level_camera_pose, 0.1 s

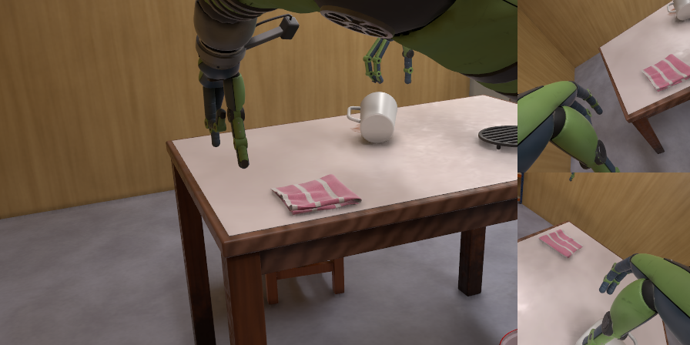R 320 265 1396, -8 100 -2, -93 -9 -35, 71, tips 16 0 149, 22 84 143, 6 90 143. L -62 240 795, 0 100 -1, 38 -1 -93, 74, tips 15 21 143, 15 -103 143, 6 -33 81. Camera 452, -2 33 94, 100 7 0
R580566599492600498407491465071t500500500i500500500m500500500 L485560449500600499538499407074t500500500i500500500m500500500

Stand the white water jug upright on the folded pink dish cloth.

R585566605492600498407492465088t499489494i501509500m500503500 L484560448500600500538500407074
